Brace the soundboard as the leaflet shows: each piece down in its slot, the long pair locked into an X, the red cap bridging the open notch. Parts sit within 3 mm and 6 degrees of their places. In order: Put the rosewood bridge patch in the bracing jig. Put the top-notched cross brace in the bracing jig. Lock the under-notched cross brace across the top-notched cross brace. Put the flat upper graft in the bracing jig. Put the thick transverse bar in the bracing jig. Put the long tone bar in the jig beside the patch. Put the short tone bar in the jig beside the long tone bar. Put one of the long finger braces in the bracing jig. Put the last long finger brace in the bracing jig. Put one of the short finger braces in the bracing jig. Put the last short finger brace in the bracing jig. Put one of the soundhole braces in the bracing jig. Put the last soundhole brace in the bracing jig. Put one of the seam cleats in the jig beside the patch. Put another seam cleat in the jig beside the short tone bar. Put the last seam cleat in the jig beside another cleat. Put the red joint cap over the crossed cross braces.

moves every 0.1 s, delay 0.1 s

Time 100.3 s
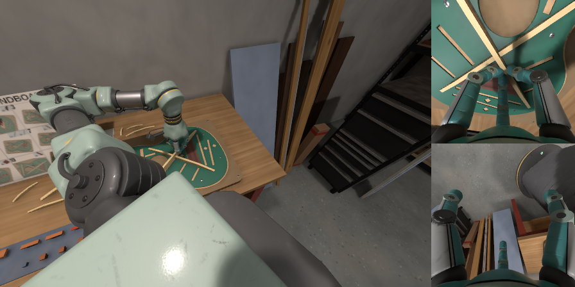C550 R610580237500600500409499541142t500418647i571541647m429541647e628532170 L464622348496600492408499540004t500516647i506496646m495497647e398561336 E545550

L500499500500500501500
L500499500500501502500
L501499499501501503500
hold
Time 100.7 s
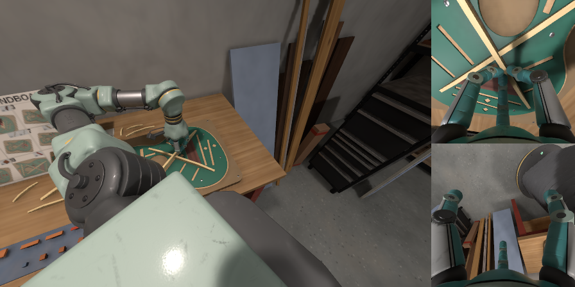C550 R610580237500600500409499541142t500418647i571541647m429541647e628532170 L464623349495600492409498541004t500516647i506496646m495497647e399561336 E545550

hold
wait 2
L500499500
L500500501500500501500
L501500502
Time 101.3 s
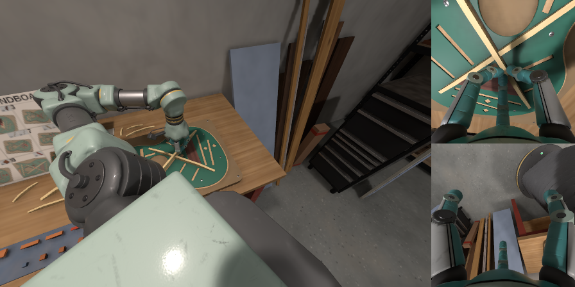C550 R610580237500600500409499541142t500418647i571541647m429541647e628532170 L464623348493600493409497541004t500516647i506496646m495497647e400560338 E545550

hold
L501500501502500501500
L501500500
L501501500503501500500
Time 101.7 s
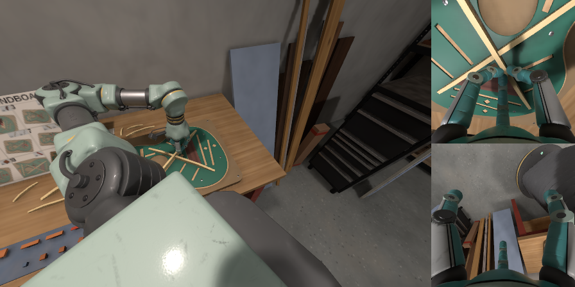C550 R610580237500600500409499541142t500418647i571541647m429541647e628532170 L465623349492599493409496541004t500516647i507496646m495497646e401560339 E545550

L500502500503501500500
L500502500
L500502500503500499500
L500501500
